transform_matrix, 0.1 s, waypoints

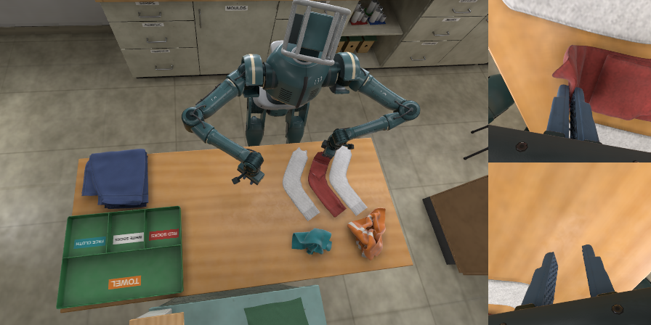R 448 -247 161, 0 0 -100, -70 -72 0, 30. L 302 188 60, -6 3 -100, 88 -47 -6, 4. Base. Camera 833 -404 1323, -37 12 -92, 11 99 8
right matrix: 0.718 -0.696 0.003 0.448 -0.696 -0.718 -0.003 -0.247 0.005 0.000 -1.000 0.161; gripper: 0.030
left matrix: 0.475 0.878 -0.057 0.302 0.880 -0.474 0.028 0.188 -0.002 -0.063 -0.998 0.060; gripper: 0.004
base: 0.000 0.000 0.000

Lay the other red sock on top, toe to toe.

right matrix: 0.718 -0.696 0.003 0.448 -0.696 -0.718 -0.003 -0.246 0.004 0.000 -1.000 0.162
left matrix: 0.474 0.879 -0.044 0.315 0.880 -0.474 0.017 0.179 -0.006 -0.047 -0.999 0.065; gripper: 0.005
